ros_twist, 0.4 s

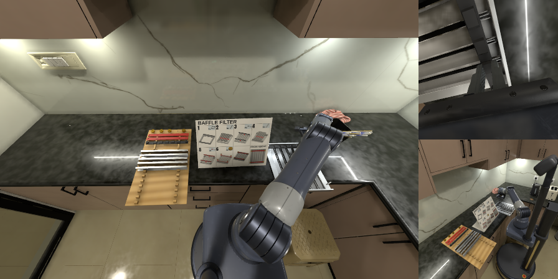R 554 -446 45, 0 0 -100, 100 2 0, 15. Base. Head 0 52. Camera 17 152 787, 62 0 -78, 0 -100 0

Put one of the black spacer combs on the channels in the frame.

twist: {linear: {x: 0.002, y: 0.000, z: -0.030}, angular: {x: 0.00, y: 0.01, z: 0.00}}
gripper: {position: 0.029}
cmd_vel: {linear: {x: 0.000, y: 0.000}, angular: {z: 0.000}}
head: {pan: 0.00, tilt: 0.00}
